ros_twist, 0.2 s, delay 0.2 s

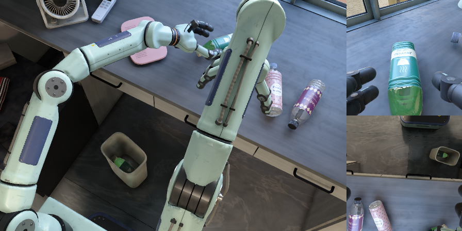R 617 -174 1172, 0 0 -100, 0 100 0, 152, tips 0 -92 177, 15 90 178, -15 90 178. L 940 13 925, 66 -56 -50, -64 -76 0, 80, tips 0 52 176, 15 -51 178, -15 -50 178. Camera 134 -243 1940, 40 21 -89, 48 -88 1

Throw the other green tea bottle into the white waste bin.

right_twist: {linear: {x: 0.000, y: 0.000, z: 0.000}, angular: {x: 0.00, y: 0.00, z: 0.00}}
right_gripper: {position: 0.152}
right_thumb: {thumb_x: 0.000, thumb_y: 0.000, thumb_z: 0.000}
right_index: {index_x: 0.000, index_y: 0.000, index_z: 0.000}
right_middle: {middle_x: 0.000, middle_y: 0.000, middle_z: 0.000}
left_twist: {linear: {x: 0.028, y: -0.024, z: -0.073}, angular: {x: 0.00, y: 0.00, z: 0.00}}
left_gripper: {position: 0.080}
left_thumb: {thumb_x: 0.000, thumb_y: 0.000, thumb_z: 0.000}
left_index: {index_x: 0.000, index_y: 0.000, index_z: 0.000}
left_middle: {middle_x: 0.000, middle_y: 0.000, middle_z: 0.000}
